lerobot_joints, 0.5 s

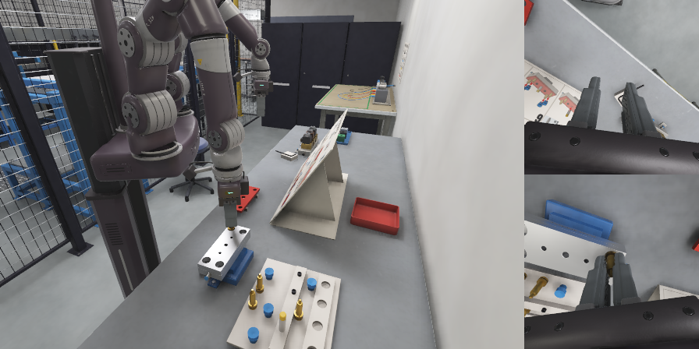R joints 40 12 31 128 0 8 -40, 247 -348 942, 0 0 -100, 0 100 0, 11. L joints -10 7 16 111 0 46 7, 386 134 1086, 0 0 -100, 5 100 0, 30. Torso joints 759. Base. Camera 247 -892 1353, 13 88 -47, 99 -14 0
{"right_j1.pos": 40.5, "right_j2.pos": 12.5, "right_j3.pos": 31.2, "right_j4.pos": 127.8, "right_j5.pos": -0.1, "right_j6.pos": 8.3, "right_j7.pos": -40.4, "right_grip.pos": 11, "left_j1.pos": -9.5, "left_j2.pos": 6.7, "left_j3.pos": 16.1, "left_j4.pos": 111.4, "left_j5.pos": 0.0, "left_j6.pos": 46.0, "left_j7.pos": 6.7, "left_grip.pos": 31, "t1.pos": 759.3, "forward.pos": 0.0, "left.pos": 0.0, "turn_left.pos": 0.0}

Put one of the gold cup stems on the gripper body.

{"right_j1.pos": 40.5, "right_j2.pos": 13.2, "right_j3.pos": 31.7, "right_j4.pos": 127.4, "right_j5.pos": -0.2, "right_j6.pos": 7.6, "right_j7.pos": -40.3, "right_grip.pos": 0, "left_j1.pos": -9.5, "left_j2.pos": 6.7, "left_j3.pos": 16.1, "left_j4.pos": 111.4, "left_j5.pos": 0.0, "left_j6.pos": 46.0, "left_j7.pos": 6.7, "left_grip.pos": 31, "t1.pos": 759.4, "forward.pos": 0.0, "left.pos": 0.1, "turn_left.pos": 0.0}
